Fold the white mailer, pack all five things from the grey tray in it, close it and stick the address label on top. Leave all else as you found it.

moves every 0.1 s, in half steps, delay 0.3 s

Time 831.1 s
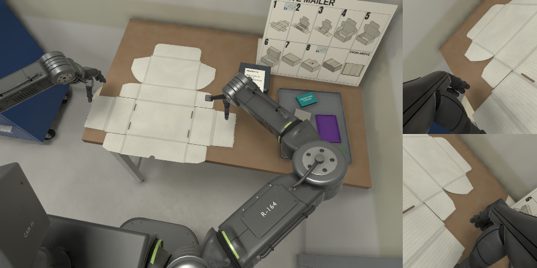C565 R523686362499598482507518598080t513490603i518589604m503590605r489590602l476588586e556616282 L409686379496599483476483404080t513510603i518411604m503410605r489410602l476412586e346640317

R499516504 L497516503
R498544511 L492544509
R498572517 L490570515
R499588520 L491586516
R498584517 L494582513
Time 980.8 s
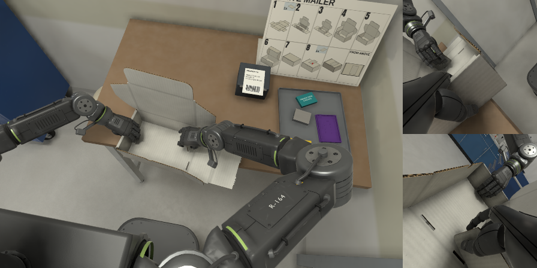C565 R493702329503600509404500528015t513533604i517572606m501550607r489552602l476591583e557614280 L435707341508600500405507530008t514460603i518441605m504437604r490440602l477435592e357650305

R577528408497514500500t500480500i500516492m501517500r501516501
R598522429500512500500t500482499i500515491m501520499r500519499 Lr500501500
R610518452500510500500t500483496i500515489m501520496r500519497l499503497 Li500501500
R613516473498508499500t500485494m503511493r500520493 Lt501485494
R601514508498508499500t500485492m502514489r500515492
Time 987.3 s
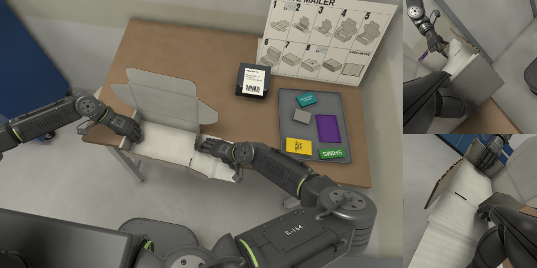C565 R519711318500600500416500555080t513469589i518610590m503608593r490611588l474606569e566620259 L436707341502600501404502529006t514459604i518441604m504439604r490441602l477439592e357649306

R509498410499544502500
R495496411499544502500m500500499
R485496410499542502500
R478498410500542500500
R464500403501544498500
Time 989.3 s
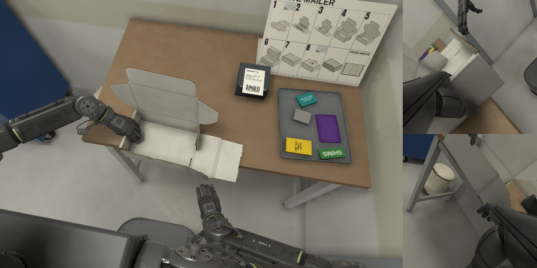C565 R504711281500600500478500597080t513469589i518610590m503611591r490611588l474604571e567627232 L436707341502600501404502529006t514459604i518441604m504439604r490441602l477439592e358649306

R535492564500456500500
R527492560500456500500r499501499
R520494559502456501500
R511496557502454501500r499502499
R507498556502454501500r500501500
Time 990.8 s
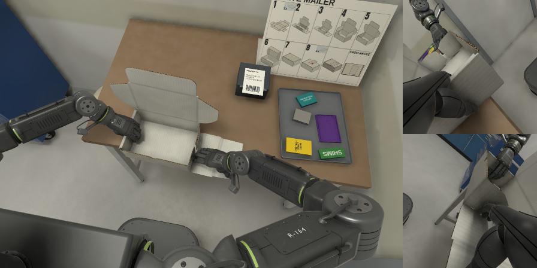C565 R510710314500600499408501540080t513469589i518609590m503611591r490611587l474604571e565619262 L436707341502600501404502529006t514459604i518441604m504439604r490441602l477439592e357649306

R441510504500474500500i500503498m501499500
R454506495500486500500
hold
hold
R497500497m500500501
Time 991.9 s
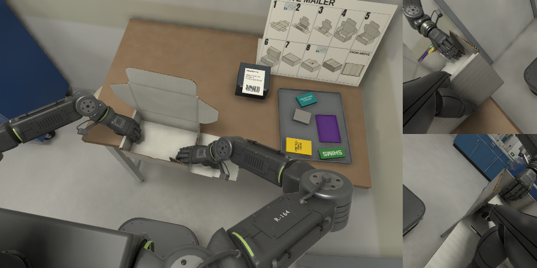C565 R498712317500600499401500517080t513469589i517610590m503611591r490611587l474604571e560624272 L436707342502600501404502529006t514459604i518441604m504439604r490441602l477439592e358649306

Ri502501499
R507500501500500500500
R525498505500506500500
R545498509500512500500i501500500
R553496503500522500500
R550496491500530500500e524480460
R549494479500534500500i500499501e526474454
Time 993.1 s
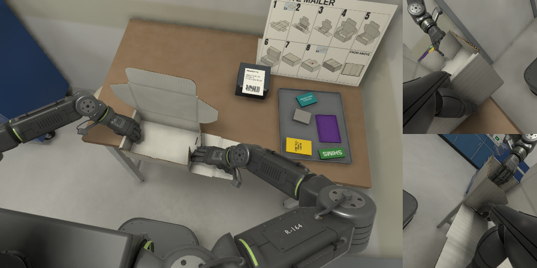C565 R513710314500600500408500540080t513469589i518610590m503611591r490611587l475604571e566619260 L436707342502600501404502529006t514459604i518440604m504439604r490441602l477439592e358649306

R601506441508514515500
R597510439511512520500
R572508456511510518500
R539504476
hold
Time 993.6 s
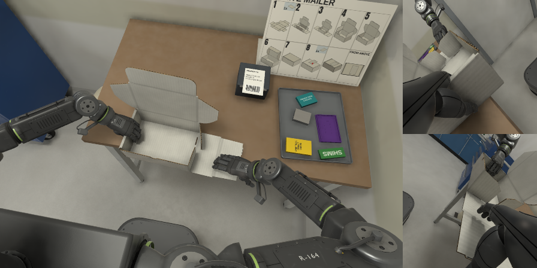C565 R532709303493600503414492550080t513469589i518610590m503611591r490611587l475604571e570617242 L436707341502600501404502529006t514459604i518441604m504439604r490441602l477439592e358649306

hold
R499500502
hold
R490502518498496496500
R472502547495490490500
R453502576492486485500e490518579
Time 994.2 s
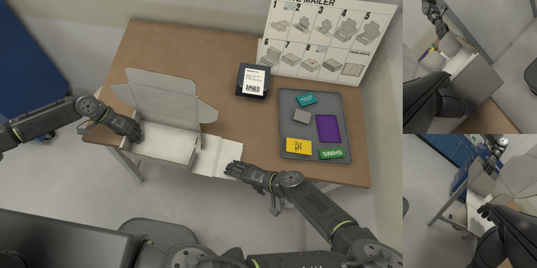C565 R537710301488599507415486551080t513469589i518610590m503611591r490611587l475604571e570616238 L436707341502600501404502529006t514459604i518441604m504439604r490441602l477439592e358649306

R445500592490488484500e486514593
R446498593492492485500e482510595
R451496587495496488500e480508585
R452494575497500492500e479504577
R445494558
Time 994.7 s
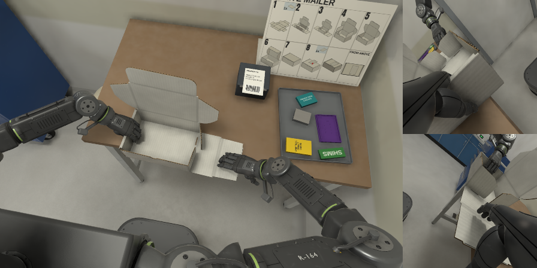C565 R530710312495600502411495546080t513469589i518610590m503611591r490611587l474604571e568619252 L436707342502600501404502529006t514459604i518440604m504439604r490441602l477439592e358649306

R434496533500506497500
R424498509500512497500
R420502495501520498500
R423504494500526500500
R425506501499530502500e481488547
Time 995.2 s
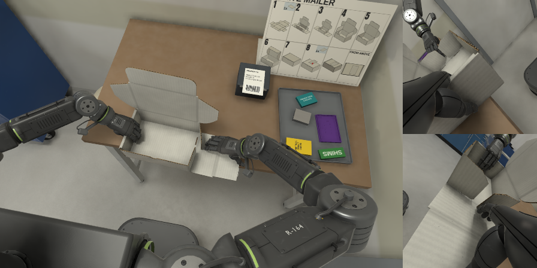C565 R519710325500600499412500547080t513469589i518610590m503611591r490611587l474605570e564619265 L436707342502600501404502529006t514459604i518440604m504439604r490441602l477439592e357649306

R426506510499534502500e483528520
R426506518500536503500m500500499
R442506527502536501500
R461506530503532500500i499500500
R478504523503522500500
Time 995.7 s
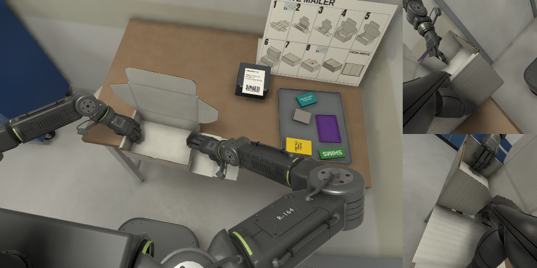C565 R503711324500600498422502563080t513469589i518610590m503610591r490611588l474605570e561621271 L436707342502600501404502529006t514459604i518440604m504439604r490441602l477439592e357649306

hold
Rl499501498
hold
R502500501
hold
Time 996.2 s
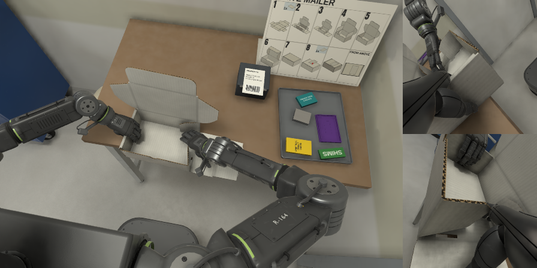C565 R496712328500600499434500575080t513469589i517610590m503610590r490611588l474605571e559629270 L436707342502600501404502529006t514459604i518440604m504439604r490441602l477439592e358649306

hold
Rl499502498
hold
Rl499502496
Rl499502496
Rl499502497
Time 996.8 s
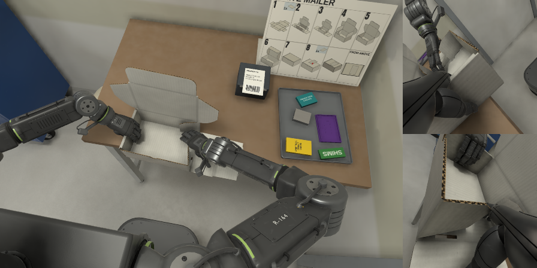C565 R496712329500600500434500575080t513469589i517610590m503610590r490611588l474605571e559629270 L436707342502600501404502529006t514459604i518440604m504439604r490441602l477439592e358649306

hold
hold
hold
R516496493500484500500
R534492485498468499500l500501500
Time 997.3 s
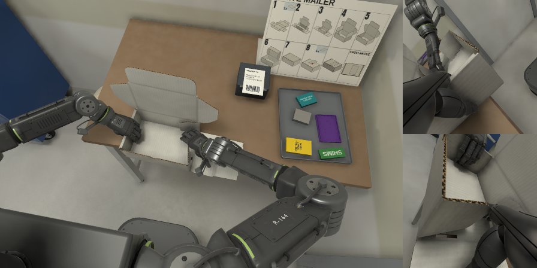C565 R496712329500600499434500575080t513469589i517610590m503610590r490611588l474606568e559629270 L436707342502600501404502529006t514459604i518440604m504439604r490441602l477439592e358649306

R553490485498458499500e511418530
R563490491498458499500i501500500e509432521
R574492497500462500500e513468490
R580494495502464501500e520502459
R589496473502472504500l500500499
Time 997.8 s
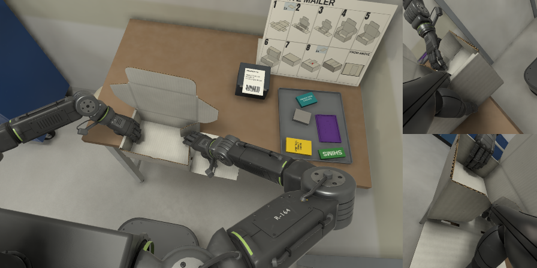C565 R503710326501600499420501561080t513469589i517610590m503610590r490611588l474606569e561619273 L436707342502600501404502529006t514459604i518440604m504439604r490441602l477439592e358649306

R597498449503480505500l500500501
R602500424505492510500
R601502410506500511500
R598504402508506515500
R591506397510510516500
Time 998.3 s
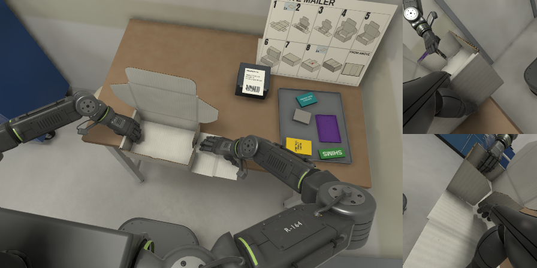C565 R521710320498600501411498545080t513469589i518610590m503610590r490611588l474605570e566620259 L436707342502600501404502529006t514459604i518440604m504439604r490441602l477439592e357649306

R593514398510512519500
R598524405510510519500
R588542428511506518500
R566562454511504515500
R539576473510502513500
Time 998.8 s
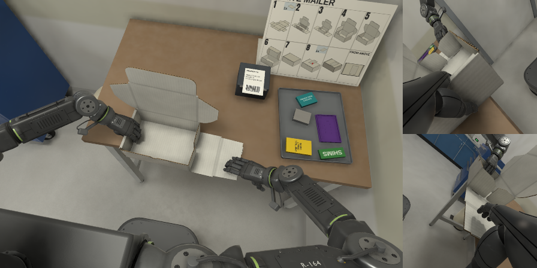C565 R541711300486599507415484550080t513469589i518610590m503610590r490611587l474605570e570618238 L436707341502600501404502529006t514459604i518440604m504439604r490441602l477439592e358649306

R505574488506502511500e471586494
R474562499503502508500e471576491
R443542509e478554489
R431524512e485534487
R446510511
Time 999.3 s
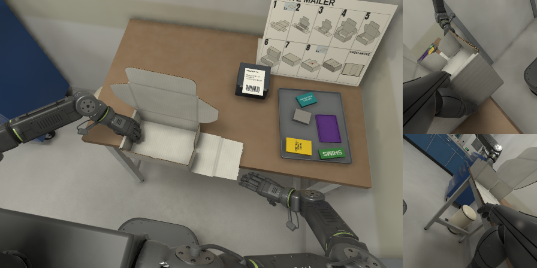C565 R548725294476596514418472550080t513469589i518610590m503610590r490611587l474605570e566631237 L436707342502600501404502529006t514459604i518440604m504439604r490441602l477439592e358649306

R468504507
hold
hold
hold
hold
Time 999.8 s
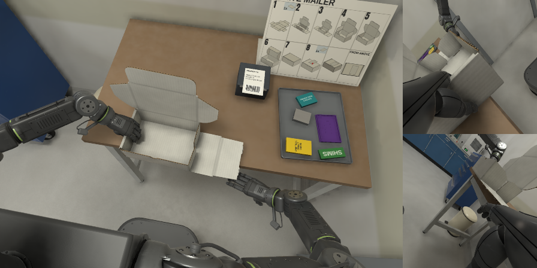C565 R539728295475596514418472550080t513469589i518610590m503610590r490611587l474605570e564635235 L436707342502600501404502529006t514459604i518440604m504439604r490441602l477439592e358649306

R501476508502500501500e503490490
R501450514e510476482
R498428514e515462473
R494420513500498500500e518452476
R488414514500496497500e520444483
R481412516498496496500
R472414518497494497500m500501500
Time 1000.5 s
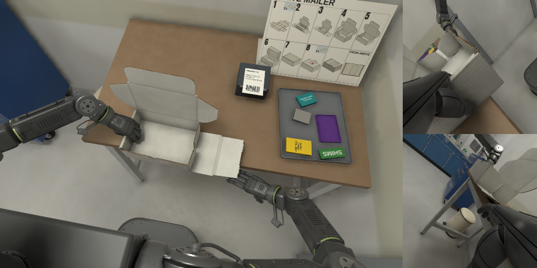C565 R539720297475596515418471550080t513469589i518610590m503610590r490611587l474605570e566630231 L436707342502600501404502529006t514458604i518440604m504439604r490441602l477439592e357649306

R462416523498494499500
R451424532498492499500m500501500
R449432538500492500500
R463454531
R479476519
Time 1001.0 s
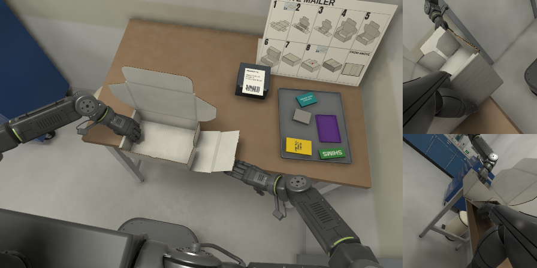C565 R534702301477597513416474547080t513469589i518610590m503611591r490611587l474605570e570619231 L436707342503600500404503529006t514458604i518440604m504439604r490441602l477439592e357649306

hold
hold
hold
hold
hold
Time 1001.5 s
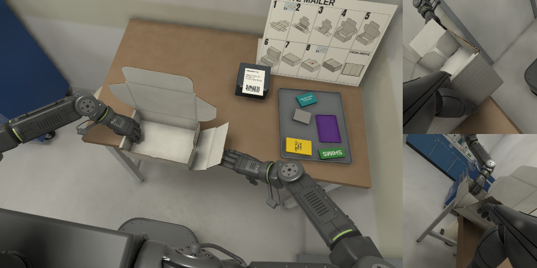C565 R528695305477597512414474545080t513469589i518610590m504610591r490611587l474605570e570618232 L436707342503600501404503529006t514458604i518440604m504439604r490441602l477439592e357649306

Rm499502499
R497498500
hold
hold
Rm500501498
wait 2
R487484512t500505505i500495505m501495505r500495505l501496505 L498520496499500504500
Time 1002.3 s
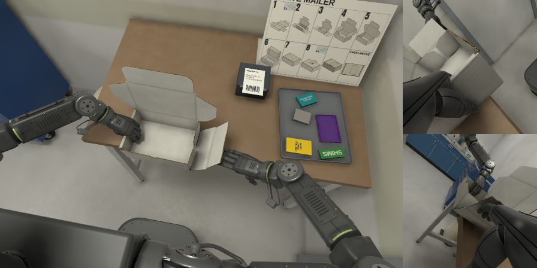C565 R528695305477597512415474545080t513469589i518610590m503610591r490611587l474605570e570618232 L436707342503600501404503529006t514458604i518440604m504439604r490441602l477439592e357649306

R472470523t500510508i500489508m501489509r500489509l502492509 L500520494500500506500
R459460536500498500500t500511508i500487509m500489509r500488509l502491509
R452458541502496501500i500487509m500488508r500487508l501489509 L501520496500500506500
R451460542t500505503i500489507m500489506r500488507l501489508
R449460541500496503500t500504502i500488505m500488504r499488504l500490507 L500520497500500506500
R451460542500494503500t500505503i500485503m500489502r499488502l500491506
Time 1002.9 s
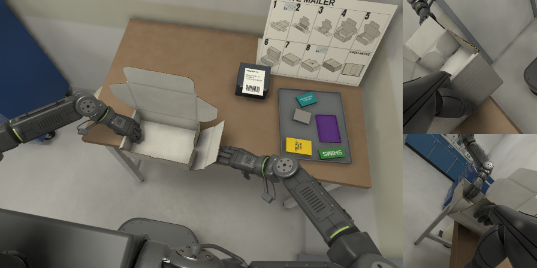C565 R523690310477597512414474544080t513479598i518597600m504596601r490598598l476595581e570619234 L436707341501600501404501529006t514458604i518440604m504439604r490441602l477439592e358649306

R449460544502490504500t500506503m500490500r500489500 L501520496
R451462548503480505500t500507503i500491500m500490499r500488500l500495503 Lt501488495
R454462547503474508500t500508503m500496500r500495500l500495502
R452470546505472512500t500510502i500495500m500497500r500496500
R447480544505478515500t500509501r500498500
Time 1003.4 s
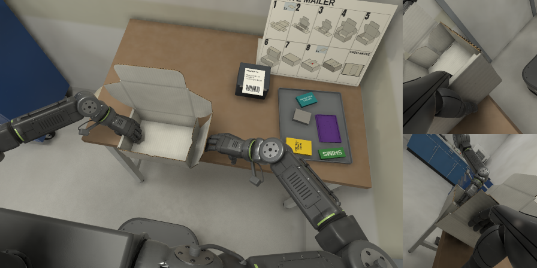C565 R512681318474596511412471539076t513488602i518578605m504576605r489578602l476582589e568625240 L436708341500600501404500529006t514459604i518440604m504440604r490442602l477439592e358649306

R442500537507486519500t500511500l500497501
R437518530507492522500t500505500e472548536
R438536520508498525500t500505500
R440550514506498524500m500506500
R448562511504500520500m500508499
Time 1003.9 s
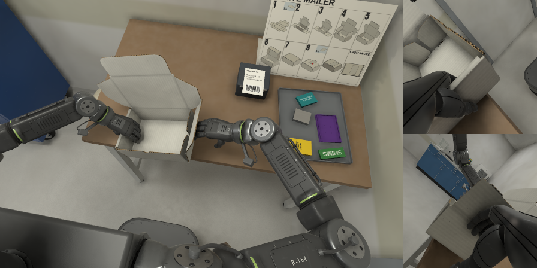C565 R502678327460591511412459525055t513502604i518573605m504568606r489574602l476576591e563635250 L435708342504600501404503529006t514458603i517438603m504439604r490441602l477439592e357650305

R458568509502500513500i500508500m500510499
R459566505498498499500i500514501m500515501
R458558503494496482500i500518501m500519502r500506501
R492498503498500499500t500505500i501517502m500517503r500503501l500496501 L495502503498500499500 B500500500
R496488502500500503500i501518501m501518503r500504501l500497500 Lt500482493r500499500
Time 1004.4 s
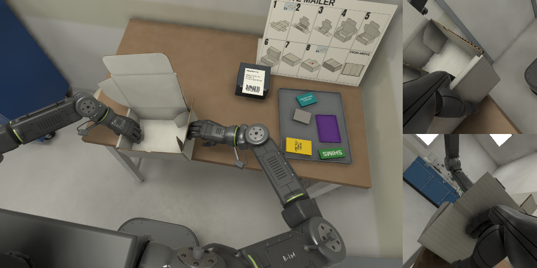C565 R497686329446583516421444523043t513505604i517560604m503561602r489568601l476576591e557645252 L436708341502600501404502529007t514461605i518443604m504441604r490442602l477439592e357649305

Ri502520501m501520503l500498500 B500500499
R504486501500500503500i502520500m501521503l500498500
Ri502521499m501521502
Ri502521499m501520501r501500500 Lr500501500
Rr500498500
